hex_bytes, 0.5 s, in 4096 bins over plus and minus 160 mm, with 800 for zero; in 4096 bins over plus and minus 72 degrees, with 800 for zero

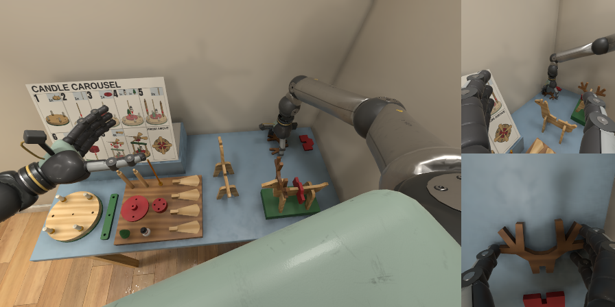R 214 760 560, 1 100 1, -8 -1 100, 119, tips 0 -65 146, 23 63 147, 0 71 145, -23 56 149. L -245 364 287, 73 7 68, 68 5 -73, 126, tips 0 76 145, 23 -74 147, 0 -74 147, -23 -74 147. Base. Camera 778, 0 83 55, 100 0 0

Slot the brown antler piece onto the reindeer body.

A338004B38449558342D180076280680084380280085E7F48008287F5804809808800800800000800800800800800800800800800800800800800800800
